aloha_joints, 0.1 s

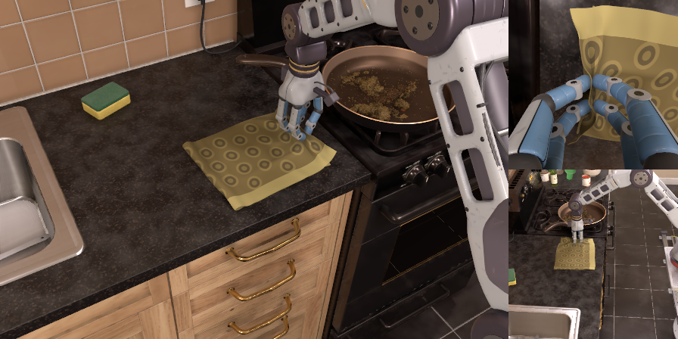R joints 6 39 87 0 54 -110, 907 -64 46, 0 0 -100, -24 97 0, 0, tips 18 -9 147, 18 6 147, -18 6 148, -18 -9 148. Torso joints 403. Base. Camera 196 469 772, 62 -37 -69, -50 -87 2
[0.103, 0.679, 1.521, -0.001, 0.940, -1.912, 0.00, 0.018, -0.009, 0.147, 0.018, 0.006, 0.147, -0.018, 0.006, 0.148, -0.018, -0.009, 0.148, 0.403, 0.000, 0.000, 0.000]

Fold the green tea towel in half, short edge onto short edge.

[0.073, 0.655, 1.520, -0.001, 0.967, -1.884, 0.00, 0.018, 0.026, 0.124, 0.018, -0.039, 0.111, -0.018, -0.041, 0.109, -0.018, 0.039, 0.109, 0.403, 0.000, 0.000, 0.000]
